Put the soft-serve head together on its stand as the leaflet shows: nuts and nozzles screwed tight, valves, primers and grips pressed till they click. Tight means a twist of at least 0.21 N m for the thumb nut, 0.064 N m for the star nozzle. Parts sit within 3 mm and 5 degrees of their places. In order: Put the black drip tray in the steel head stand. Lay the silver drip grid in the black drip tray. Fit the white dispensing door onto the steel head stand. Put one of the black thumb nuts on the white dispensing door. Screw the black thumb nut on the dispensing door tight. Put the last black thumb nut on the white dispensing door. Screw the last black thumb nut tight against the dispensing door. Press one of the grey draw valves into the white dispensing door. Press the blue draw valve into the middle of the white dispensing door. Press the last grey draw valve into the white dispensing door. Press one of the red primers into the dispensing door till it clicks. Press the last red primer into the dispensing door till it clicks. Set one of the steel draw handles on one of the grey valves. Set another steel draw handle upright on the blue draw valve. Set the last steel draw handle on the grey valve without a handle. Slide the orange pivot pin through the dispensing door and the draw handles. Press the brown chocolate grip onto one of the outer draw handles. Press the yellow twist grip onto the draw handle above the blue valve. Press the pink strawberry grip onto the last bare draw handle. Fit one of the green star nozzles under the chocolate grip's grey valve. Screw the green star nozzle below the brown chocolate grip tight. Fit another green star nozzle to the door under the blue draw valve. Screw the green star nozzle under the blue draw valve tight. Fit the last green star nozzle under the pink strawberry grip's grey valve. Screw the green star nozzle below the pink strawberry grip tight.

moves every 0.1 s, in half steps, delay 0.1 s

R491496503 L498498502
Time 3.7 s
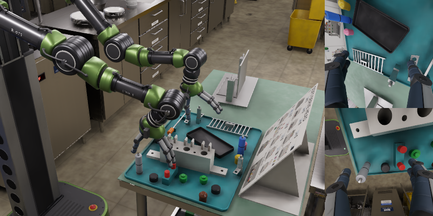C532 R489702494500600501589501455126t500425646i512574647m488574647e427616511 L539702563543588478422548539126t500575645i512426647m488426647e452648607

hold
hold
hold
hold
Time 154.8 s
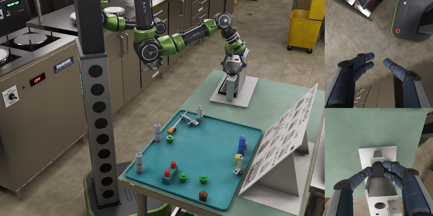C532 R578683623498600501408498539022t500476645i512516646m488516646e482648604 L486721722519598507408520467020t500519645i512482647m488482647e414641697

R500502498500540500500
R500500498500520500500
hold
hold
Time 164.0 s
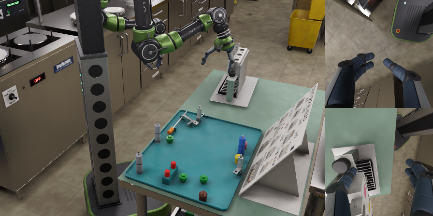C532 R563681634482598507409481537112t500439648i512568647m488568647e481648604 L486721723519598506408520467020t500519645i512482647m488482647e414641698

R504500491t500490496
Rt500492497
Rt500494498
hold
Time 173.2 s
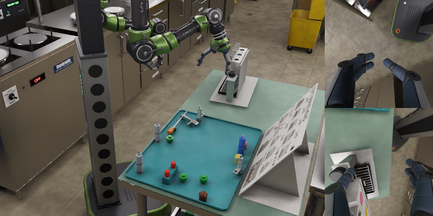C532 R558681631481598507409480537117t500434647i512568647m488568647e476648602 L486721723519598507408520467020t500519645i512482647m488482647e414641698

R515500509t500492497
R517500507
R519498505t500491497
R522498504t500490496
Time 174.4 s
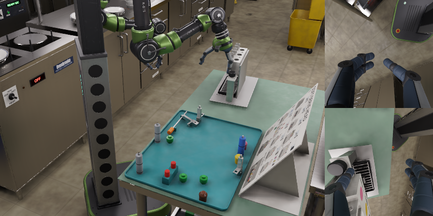C532 R560681634480598507409479537118t500433646i512568647m488568647e479648603 L486721723519598506408520467020t500519645i512482647m488482647e414641697

Rt500484494
R507494495t500484494
R509486496
R509476494
R509466494t500485494
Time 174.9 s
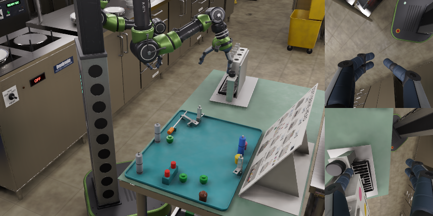C532 R560681634479598507409478536121t500430645i512568647m488568647e479648603 L486721723519598506408520467020t500519645i512482647m488482647e414641697

R504468491
R502470490
R504468491t500489495
Rt500490495
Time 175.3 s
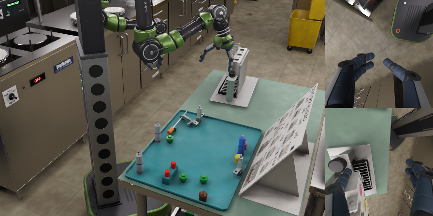C532 R560678634476597508410475535123t500427645i512568647m488568647e481648604 L487721723518598506407519467020t500519645i512482647m488482647e414641697

hold
Rt500491496
Rt500492496
hold
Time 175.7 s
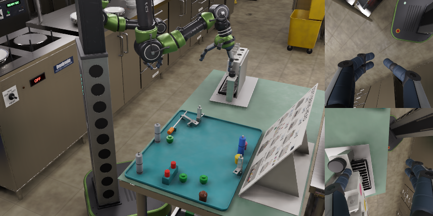C532 R560678634474596510410472534124t500427645i512568647m488568647e482648605 L487721723518598507407520467020t500519645i512482647m488482647e413641697

R506476489491504482500t500505500i500493500m500494500
R515474484490500478500t500513501i500488500m500488500
R525474476488494474500t500514501i500488500m500489500
R534472470488488467500t500512500i500488500m500489500
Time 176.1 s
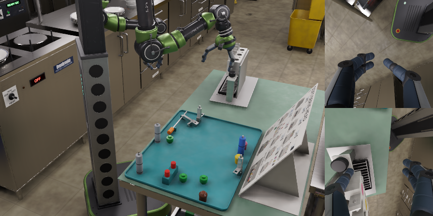C532 R562678633475596509409473532107t500435646i512559647m488560647e482648605 L487721723518598507407519467020t500519645i512482647m488482647e413641697

R541470463484482463500t500510499i500488500m500489500
R550466458483478458500t500508499i500488500m500489500
R557462455483476456500t500508499i500488500m500489500
R559464454485478457500t500508499i500488500m500488500
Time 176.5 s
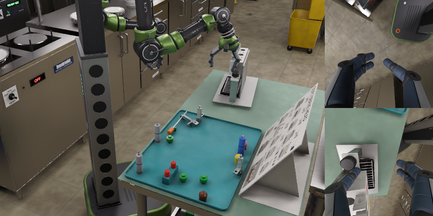C532 R568679628485599503403484521080t500450647i512545647m488547647e481648604 L487721722518598507407520467020t500519645i512482647m488482647e413641697

R556470457487482459500t500507498i500488500m500488500
R547482464490488466500t500507498i500489500m500488500
R535492474t500508498i500495500m500494500
R523496486t500511499i500495500m500495500
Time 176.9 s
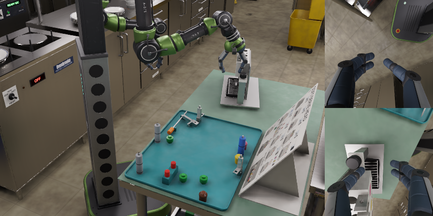C532 R577681622496600499401496510056t500460647i512532647m488534647e480648604 L487721722518598507407520467020t500519645i512482647m488482647e413641697

R513492494t500502499
Rt500505498i500493499m500492499
Rt500509497i500491498m500490498
Rm500491498
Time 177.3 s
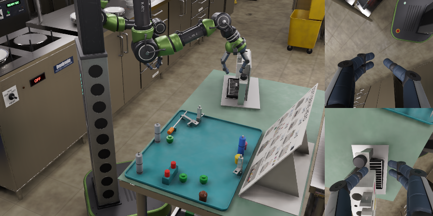C532 R579680621503600497401503510043t500468645i512527646m488528646e479647603 L486721722519598507408520468020t500519645i512482647m488482647e413641697

R502502498498502498500t500500501i500503501m500503501
hold
Rm500506501
Rt500502500i500498500m500497500
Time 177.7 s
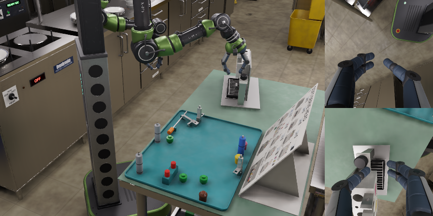C532 R580681620504600496401505511039t500472645i512527647m488528647e479648603 L487721722519598507407520467020t500519645i512482647m488482647e414641697

Rt500505500i500495500m500495500
hold
Rt500505500i500495500m500495500
Rt500504500i500495500m500495500
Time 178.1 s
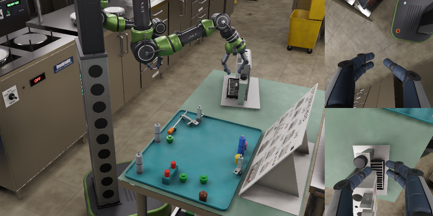C532 R579681620505600496401505511031t500476645i512523647m488524647e479648603 L486721722519598507408520467020t500519645i512482647m488482647e414641697

Rt500504500i500495500m500495500
Rt500504500i500495500m500495500
Rt500504500i500495500m500495500
Rt500504500i500495500m500495500
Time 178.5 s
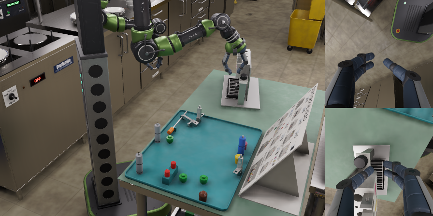C532 R579681620505600496401505511020t500480645i512518647m488518647e479648603 L486721722519598507408520467020t500519645i512482647m488482647e414641698

Rt500504500i500495500m500495500
Rt500504500i500495500m500495500
Rt500504500i500495500m500495500
Rt500504500i500495500m500495500
